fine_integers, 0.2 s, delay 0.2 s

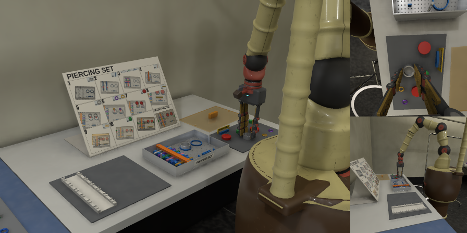R 481 -233 29, 1 -1 -100, 99 14 1, 34. Base. Camera -428 726 605, 77 -52 -37, -56 -83 2
48088,-23311,2892,20513,23672,-16,3394,0,0,0

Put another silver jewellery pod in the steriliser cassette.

48204,-23067,5787,20514,23671,-17,2830,-4,1,0
